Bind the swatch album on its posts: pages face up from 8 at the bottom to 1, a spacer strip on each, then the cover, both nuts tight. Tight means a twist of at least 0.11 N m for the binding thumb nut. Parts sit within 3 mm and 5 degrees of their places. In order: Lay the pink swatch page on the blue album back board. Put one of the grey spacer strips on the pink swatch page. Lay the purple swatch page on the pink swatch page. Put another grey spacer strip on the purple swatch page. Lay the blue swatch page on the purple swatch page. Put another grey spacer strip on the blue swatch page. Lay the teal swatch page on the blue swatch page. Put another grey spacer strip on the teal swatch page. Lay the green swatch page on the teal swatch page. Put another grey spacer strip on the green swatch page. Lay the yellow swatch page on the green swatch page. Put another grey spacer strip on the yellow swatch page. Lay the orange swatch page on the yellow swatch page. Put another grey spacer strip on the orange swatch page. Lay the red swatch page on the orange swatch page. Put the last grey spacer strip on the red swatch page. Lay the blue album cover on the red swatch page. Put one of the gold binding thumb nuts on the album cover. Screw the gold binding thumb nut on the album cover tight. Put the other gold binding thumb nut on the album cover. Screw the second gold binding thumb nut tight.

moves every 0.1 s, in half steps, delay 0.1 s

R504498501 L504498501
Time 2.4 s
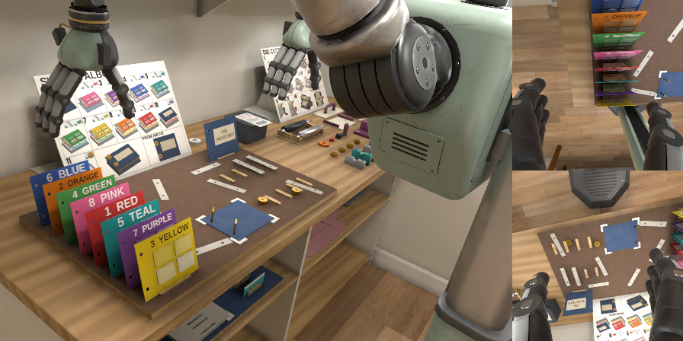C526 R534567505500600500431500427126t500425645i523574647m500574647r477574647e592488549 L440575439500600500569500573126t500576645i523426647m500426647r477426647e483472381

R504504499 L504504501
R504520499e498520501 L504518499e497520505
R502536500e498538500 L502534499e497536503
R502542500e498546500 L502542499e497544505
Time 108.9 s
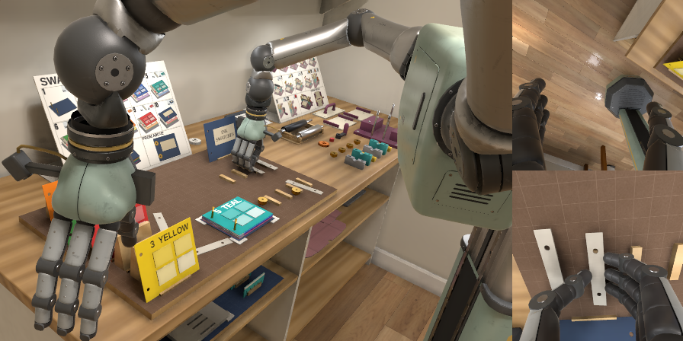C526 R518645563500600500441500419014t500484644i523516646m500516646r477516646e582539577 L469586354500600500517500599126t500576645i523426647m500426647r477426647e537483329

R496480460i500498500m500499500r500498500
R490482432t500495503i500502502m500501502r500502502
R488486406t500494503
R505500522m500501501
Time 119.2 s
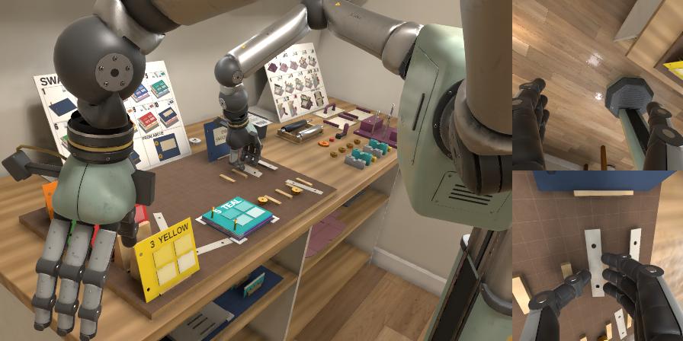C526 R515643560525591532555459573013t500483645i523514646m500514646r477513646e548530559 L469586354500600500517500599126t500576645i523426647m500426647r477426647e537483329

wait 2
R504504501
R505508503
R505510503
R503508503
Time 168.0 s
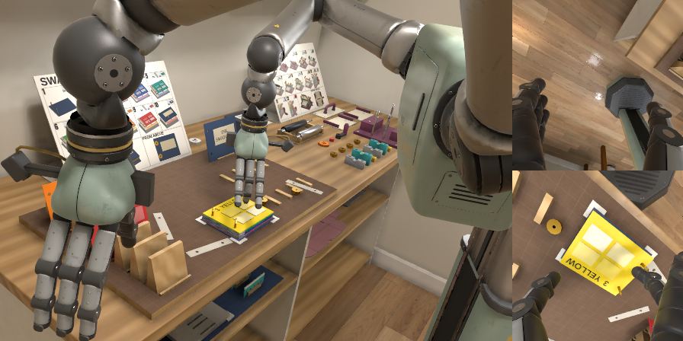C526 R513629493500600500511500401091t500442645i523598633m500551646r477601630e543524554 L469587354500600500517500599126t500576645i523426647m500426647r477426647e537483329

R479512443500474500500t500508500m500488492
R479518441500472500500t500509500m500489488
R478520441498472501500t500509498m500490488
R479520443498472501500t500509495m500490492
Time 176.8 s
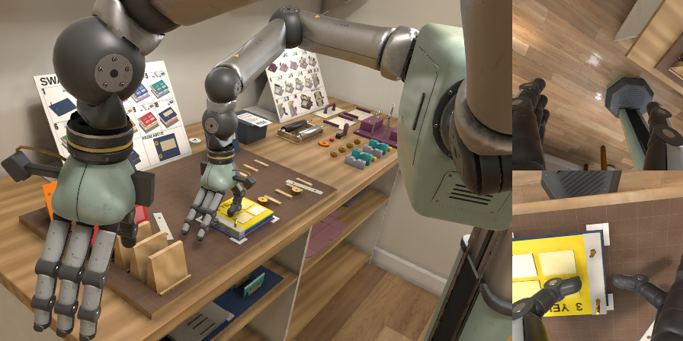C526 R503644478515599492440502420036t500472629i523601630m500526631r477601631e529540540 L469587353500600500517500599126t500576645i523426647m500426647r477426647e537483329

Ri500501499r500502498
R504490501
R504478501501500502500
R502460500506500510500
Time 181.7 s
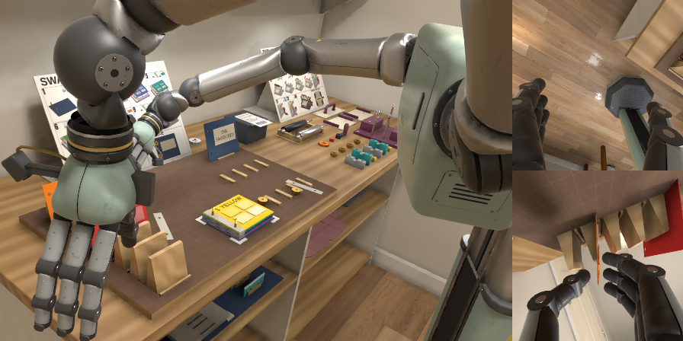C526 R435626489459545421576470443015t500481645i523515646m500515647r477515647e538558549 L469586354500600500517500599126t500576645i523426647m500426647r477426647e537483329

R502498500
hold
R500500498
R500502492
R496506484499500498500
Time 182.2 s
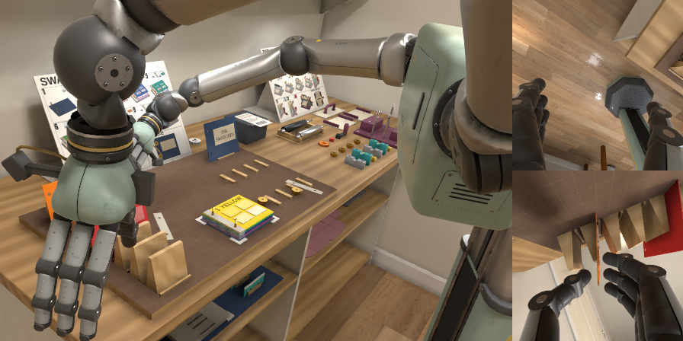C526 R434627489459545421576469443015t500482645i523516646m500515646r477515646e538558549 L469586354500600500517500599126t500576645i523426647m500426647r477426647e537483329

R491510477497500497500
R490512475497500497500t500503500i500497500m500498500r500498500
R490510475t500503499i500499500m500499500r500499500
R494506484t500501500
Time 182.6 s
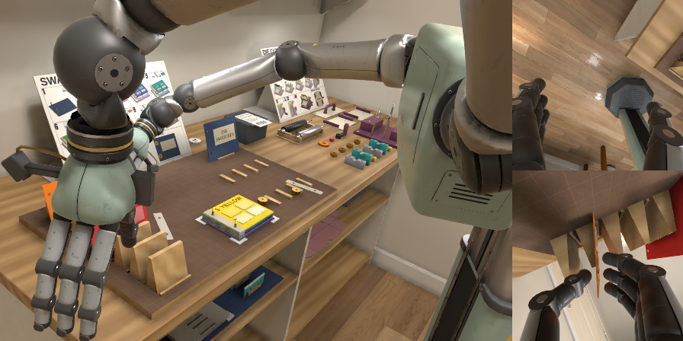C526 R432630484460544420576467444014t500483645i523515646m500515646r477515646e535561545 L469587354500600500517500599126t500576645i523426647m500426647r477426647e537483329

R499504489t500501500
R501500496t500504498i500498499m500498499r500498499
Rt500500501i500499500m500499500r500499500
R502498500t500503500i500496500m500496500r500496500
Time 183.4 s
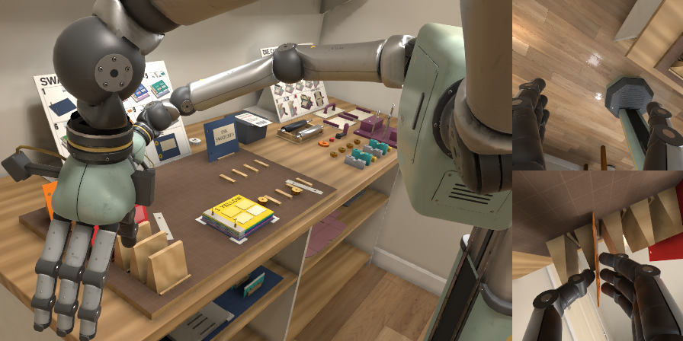C526 R431631482460544420576467444004t500488645i523510646m500510646r477510646e534562542 L469587354500600500517500599126t500576645i523426647m500426647r477426647e537483329

Rt500504500m500495500r500496500
Rt500499500i500499500m500499500r500498500
Rt500505497i500497498m500497498r500498499
Rt500511495i500494497m500495497r500496498
Rt500514493i500493497m500493497r500494497
Rm500493497
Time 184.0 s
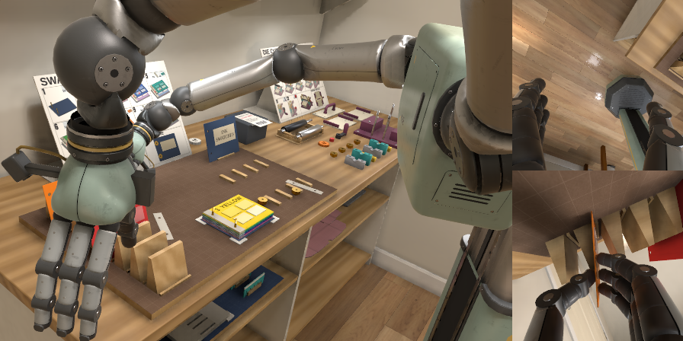C526 R431631482460544420576467444000t500491644i523508646m500508646r477506646e534562542 L469587354500600500517500599126t500576645i523426647m500426647r477426647e537483329

Ri500493497m500492497
hold
hold
R503494503
R504488507
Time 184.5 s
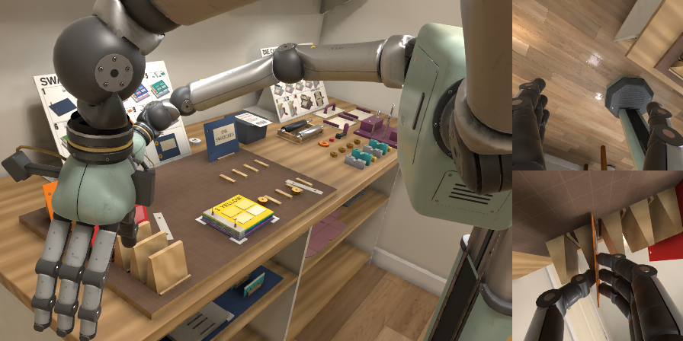C526 R431630482460544420576467444000t500491644i523508646m500508646r477506646e534562542 L469587354500600500517500599126t500576645i523426647m500426647r477426647e537483329

R511478521
R522466543
R537462567e532468547
R549462586e542462554
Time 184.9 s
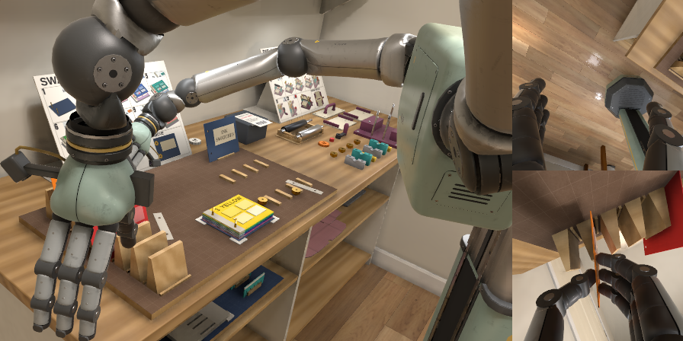C526 R434625489460544420576467444000t500491644i523507646m500508646r477506646e537559547 L469587353500600500517500599126t500576645i523426647m500426647r477426647e537483329

R562466592495500495500e554474557
R573474578490502489500e563482555
R589484555481504479500
R607496524470504464500
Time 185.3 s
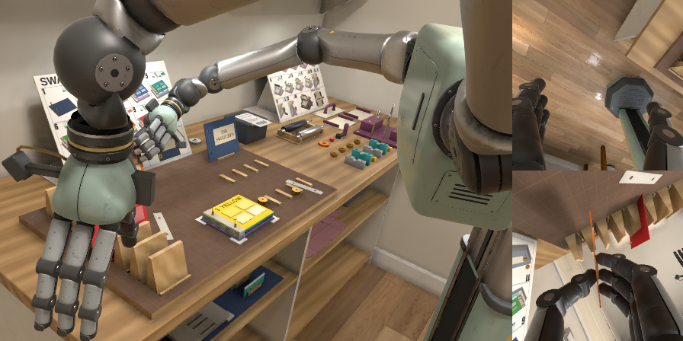C526 R448619507461542418573460444000t500492644i523507646m500508646r477506646e549552561 L469586354500600500517500599126t500576645i523426647m500426647r477426647e537483329

R622510507463506452500
R622514497461506449500
R628518492458504444500
R626516490459502442500
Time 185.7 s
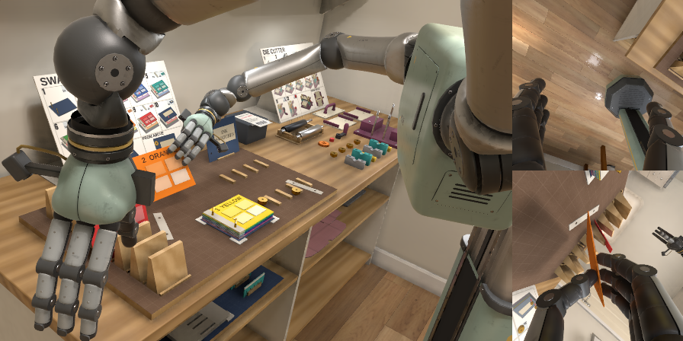C526 R474621508470531410549424457000t500492644i523507646m500508646r477506646e567555571 L469586354500600500517500599126t500576645i523426647m500426647r477426647e537483329

R628516490461500443500
R624516491463498443500
R615518491466496446500
R597518493472496456500
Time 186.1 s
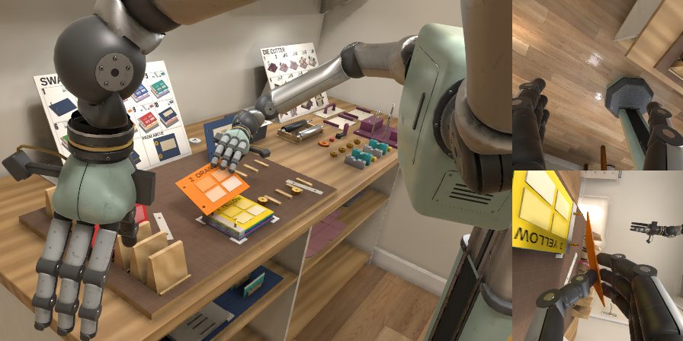C526 R502624506479515403509402483000t500492644i523507646m500508646r477506646e583560575 L469586354500600500517500599126t500576645i523426647m500426647r477426647e537483329

R571518495479496468500
R540514497488498481500
R517508498496498493500
hold
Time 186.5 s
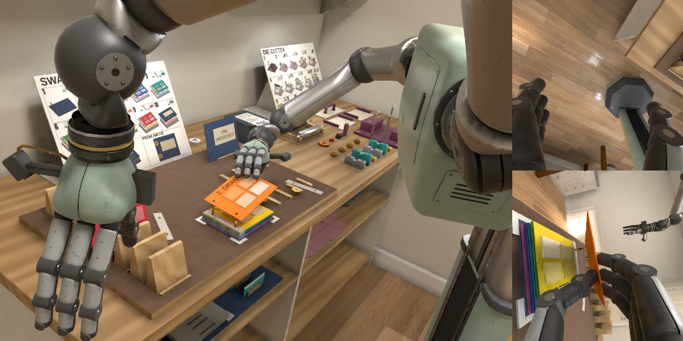C526 R515628506483506402488401496000t500492644i523507646m500508646r477506646e590563576 L469586354500600500517500599126t500576645i523426647m500426647r477426647e537483329

hold
hold
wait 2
R500500498e492498500
R501500496t500511495i500493497m500491496r500494497e492498500
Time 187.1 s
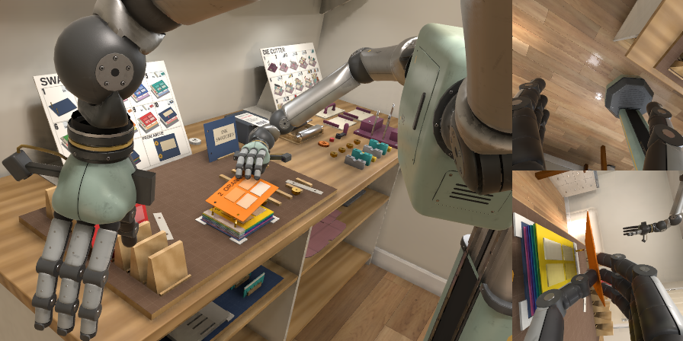C526 R515628506484506401488401496000t500492644i523507646m500508646r477506646e590563576 L469586354500600500517500599126t500576645i523426647m500426647r477426647e537483329

hold
hold
hold
R500498498498500500500
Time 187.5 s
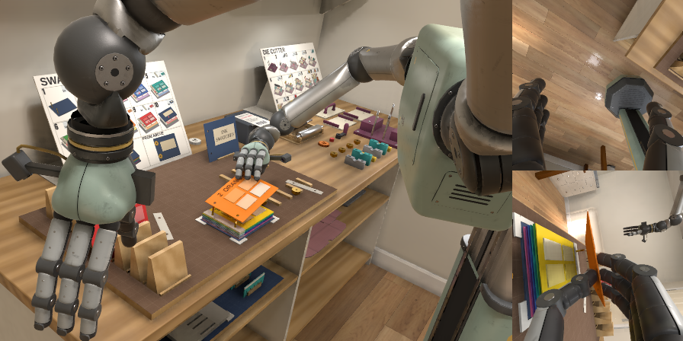C526 R515628505484506401488401496000t500492644i523507646m500508646r477506646e589563576 L469586354500600500517500599126t500576645i523426647m500426647r477426647e537483329

R500502498496502499500
R503506497496502499500
R505510497496500499500
R502510499
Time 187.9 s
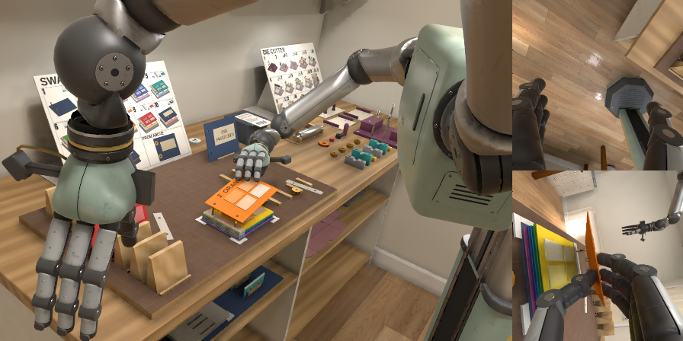C526 R515629505483504401487401498000t500492644i523507646m500508646r477506646e589564575 L469586354500600500517500599126t500576645i523426647m500426647r477426647e537483329

R500510498498502500500
R500510498
R502510500500500500500
R502506500
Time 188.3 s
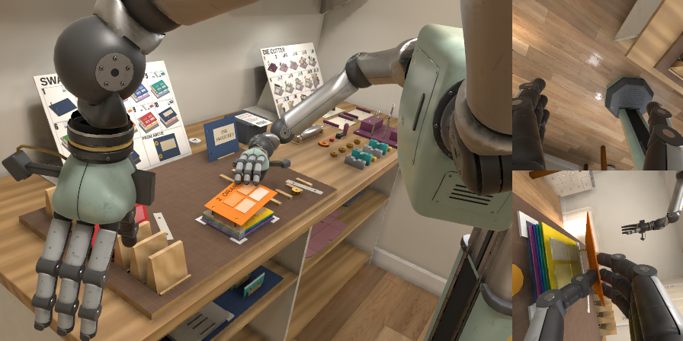C526 R515632505483503402487401500000t500492644i523507646m500508646r477506646e589567575 L469586354500600500517500599126t500576645i523426647m500426647r477426647e537483329

R500502498
hold
hold
hold
R502500500504500499500
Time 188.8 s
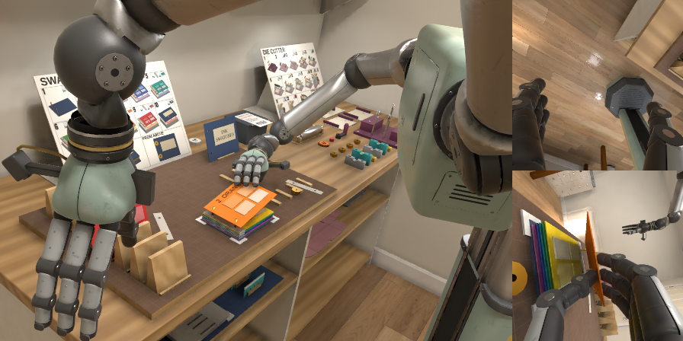C526 R515633505483503401487401500000t500492644i523507646m500508646r477506646e588567574 L469586354500600500517500599126t500576645i523426647m500426647r477426647e537483329

R502500500511498499500
R502502500519496498500
R502506500523496498500t500508497i500494498m500493497r500496499
R502510500521496499500t500503499i500498499m500498499r500498499
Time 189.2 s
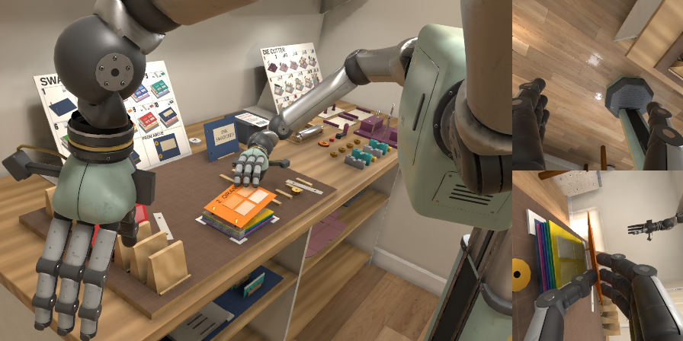C526 R515633505484510402486401492000t500492644i523507646m500508646r477506646e587564575 L469586354500600500517500599126t500576645i523426647m500426647r477426647e537483329

R504510501514496501500t500500499i500501500m500501500r500501500
R503508503510498500500t500500499
R501506502510498500500t500497500i500503500m500503500r500503500
R502504499517498498500t500496500i500504500m500503500r500504500
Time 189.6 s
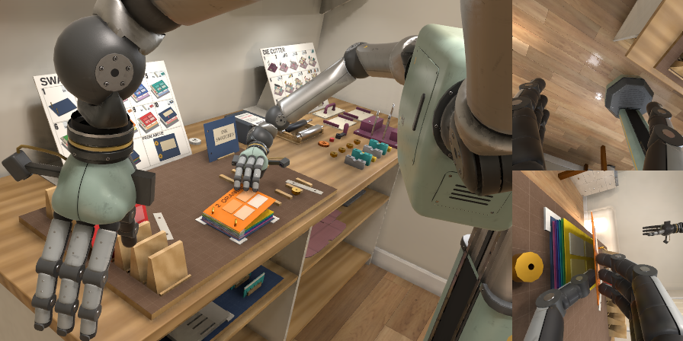C526 R515636506486522403486403480000t500491643i523508646m500509646r477507646e586560576 L469586354500600500517500599126t500576645i523426647m500426647r477426647e537483329

R501498496528496497500t500494501i500506500m500505500r500506500
R500496498538496495500t500494501i500506501m500505500r500506501
R502498499543496492500
R504498501543494492500
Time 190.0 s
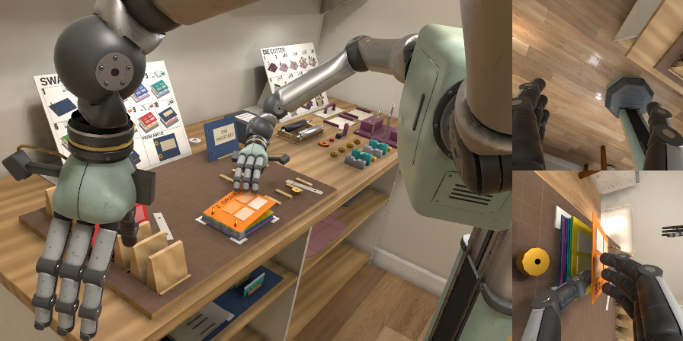C526 R515637506489540409484409461009t500486644i523513646m500513646r477513646e586555577 L469586354500600500517500599126t500576645i523426647m500426647r477426647e537483329

R507496506539494493500e485468501
R513494514534496494500r500501500e496472501
R517492516531498493500
R514482503535504490500
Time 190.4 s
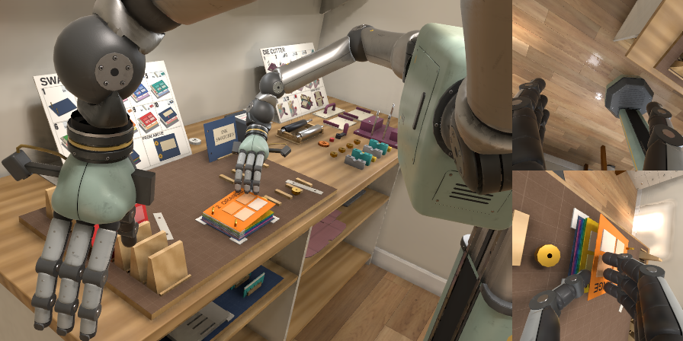C526 R517637508495566425482425436014t500484645i523515647m500515646r477515647e586548577 L469586354500600500517500599126t500576645i523426647m500426647r477426647e537483329

R505468481543512486500
R494454451554522480500
R481444427563530479500e373458464
R478446422562532484500e342444440
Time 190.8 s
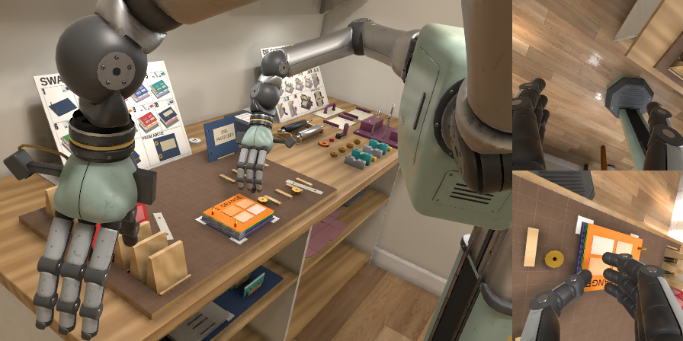C526 R518632505497587450468452418014t500483645i523515647m500515646r477515647e580544577 L470586354500600500517500599126t500576645i523426647m500426647r477426647e537483329

R481450425556532489500
R487458437548528491500e352436398
R493468455534520494500e394438406
R496480474521514499500e440454436
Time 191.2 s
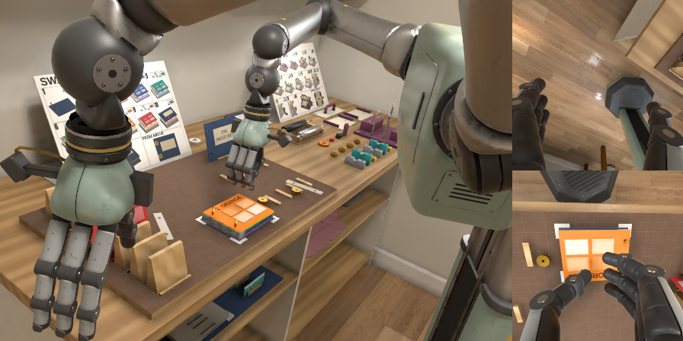C526 R513622490499600491446492416014t500483645i523515647m500515646r477515647e548531559 L469587353500600500517500599126t500576645i523426647m500426647r477426647e536483329

R500492492508506500500
hold
R501500502500500500500
hold
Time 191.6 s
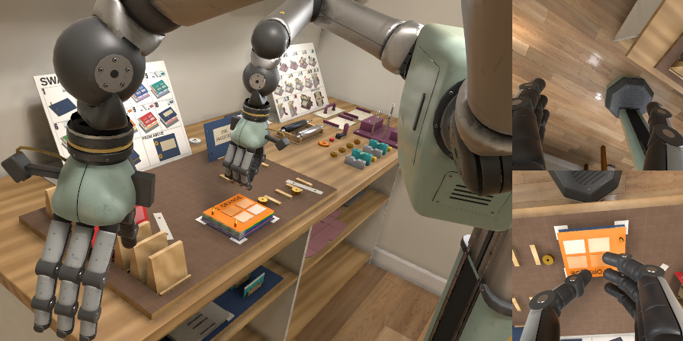C526 R513619487500600501441500419014t500483645i523515647m500515646r477515647e540525551 L469586353500600500517500599126t500576645i523426647m500426647r477426647e537483329

R502498499
R502498499
R501498496 B499498500
R498500493 B498496500
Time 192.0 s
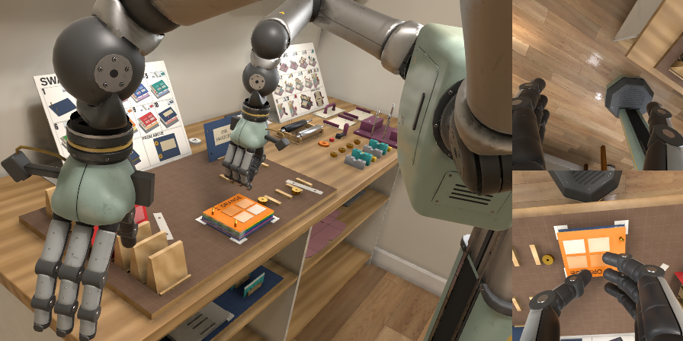C526 R512619487500600501441500420014t500483645i523515647m500515646r477515647e540525551 L469587353500600500517500599126t500576645i523426647m500426647r477426647e537483329

R496500493 B497494500
R494498490 B497493500
R491498485 B496491501
R490500483 B495490501
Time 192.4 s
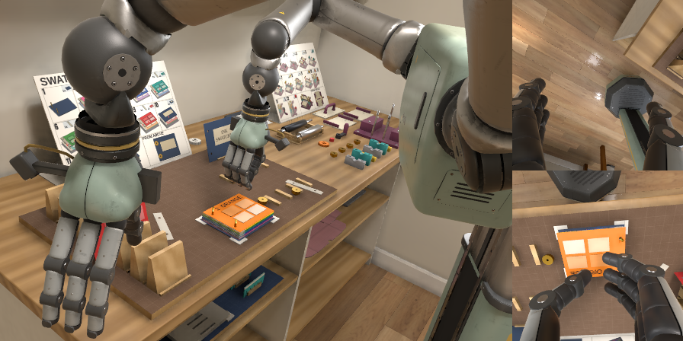C526 R512619487500600501441500420014t500483645i523515647m500515646r477515647e539525551 L471587356500600500517500599126t500576645i523426647m500426647r477426647e538483331

R488500481 B495488500
R487498478 B494487500
R486498480 B494487501
R487498478 B494486501
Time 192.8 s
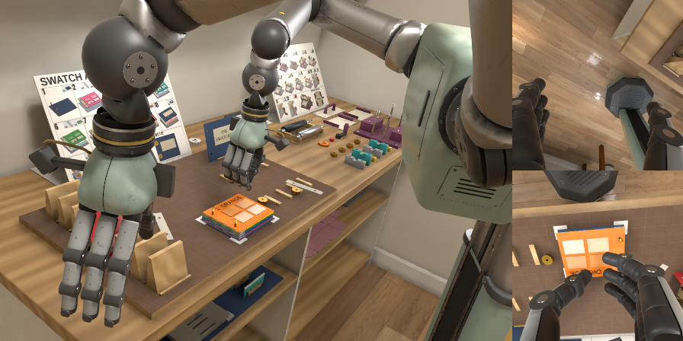C526 R512619487500600501441501419014t500483645i523515647m500515646r477515647e539525551 L474587360500600500517500599126t500576645i523426647m500426647r477426647e542483336

R485498476 B494486501
R483500475 B493486501
R483500477 B493486500
R485498478 B494486500
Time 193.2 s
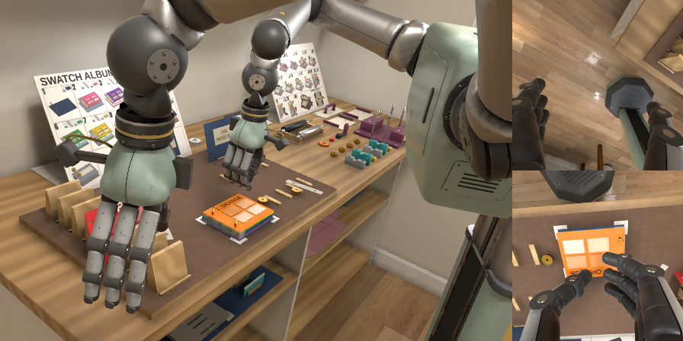C526 R512619487500600501441501419014t500483645i523515647m500515646r477515647e538525551 L478587365500600500517500599126t500576645i523426647m500426647r477426647e546483341

R486498480 B494487500
R488498481 B495489501
R492498484 B495490501
R492498484500502500500 B496491500
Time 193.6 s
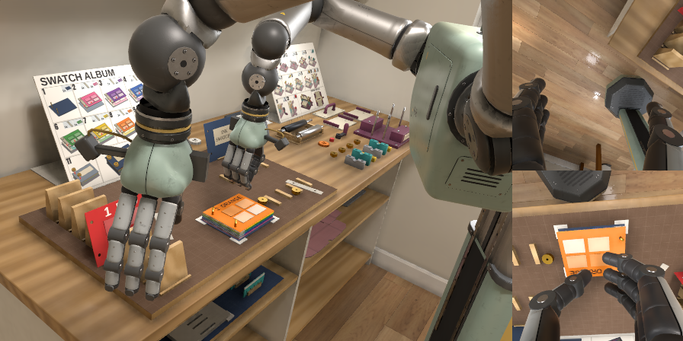C526 R512619487500600501441500419014t500483645i523515647m500515646r477515647e539525551 L482586370500600500517500599126t500576645i523426647m500426647r477426647e549483346

R495500488 B497493500
R496500493 B498495500
R497500495 B498497500
Re499494496
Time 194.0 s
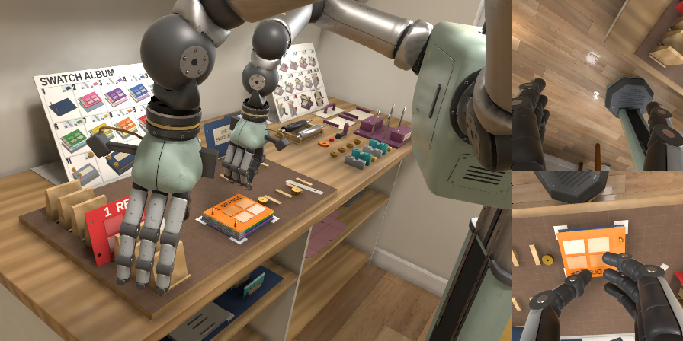C526 R512619487500600501440501420014t500483645i523515647m500515646r477515647e539526551 L484586373500600500516500599126t500576645i523426647m500426647r477426647e551483349

hold
hold
hold
R501498502
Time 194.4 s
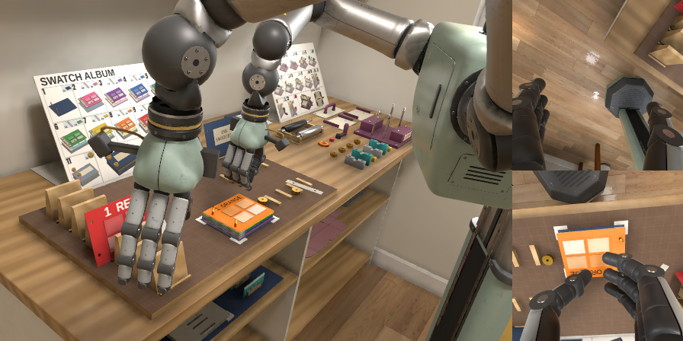C526 R512619487500600501440501420014t500483645i523515647m500515646r477515647e539525551 L484587373500600500516500599126t500576645i523426647m500426647r477426647e552483349

hold
hold
hold
Rt500498501i500503501m500502501r500503501
Rt500486505i500517503m500514504r500517505
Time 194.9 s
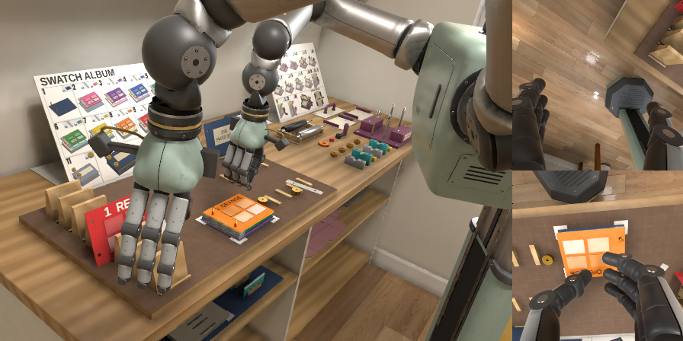C526 R512619487500600501440501420014t500483645i523515647m500515646r477515647e539525551 L484587373500600500516500599126t500576645i523426647m500426647r477426647e552483349

Rt500469506i500553501m500534505r500546503
Rt500453502i500575488m500549501r500569491
Rt500455497i500561485m500545496r500561484
Rr500537485
